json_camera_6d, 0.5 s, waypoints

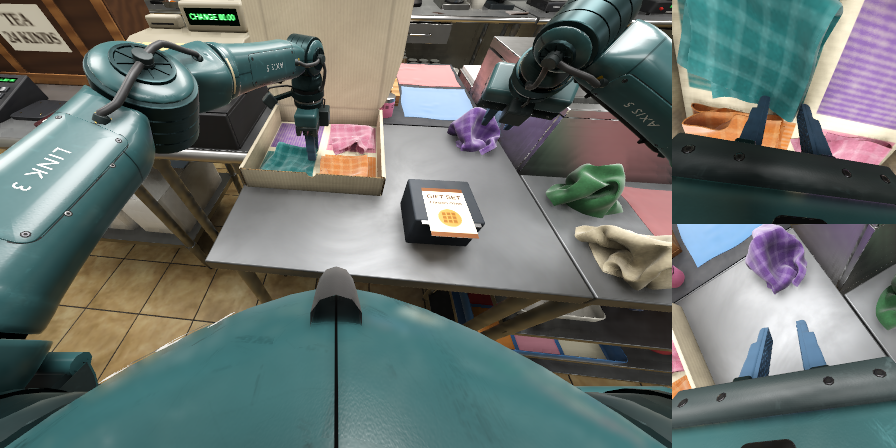R 319 -203 439, 28 2 96, 90 34 -27, 30. L -60 -194 593, 0 62 79, 10 -78 61, 34. Base. Head 0 52. Camera 377, 0 -62 -79
{"right": {"position": [0.319, -0.203, 0.439], "rotation": [0.334, -0.940, -0.076, 0.901, 0.342, -0.267], "gripper": 0.030}, "left": {"position": [-0.060, -0.194, 0.593], "rotation": [-0.995, -0.076, 0.060, 0.097, -0.784, 0.614], "gripper": 0.034}, "base": [0.000, 0.000, 0.000], "head": [0.001, 0.908]}

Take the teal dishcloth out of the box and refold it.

{"right": {"position": [0.319, -0.203, 0.439], "rotation": [0.334, -0.940, -0.076, 0.901, 0.342, -0.267], "gripper": 0.030}, "left": {"position": [-0.060, -0.194, 0.593], "rotation": [-0.995, -0.076, 0.060, 0.097, -0.784, 0.614], "gripper": 0.000}, "base": [0.000, 0.000, 0.000], "head": [-0.002, 0.906]}
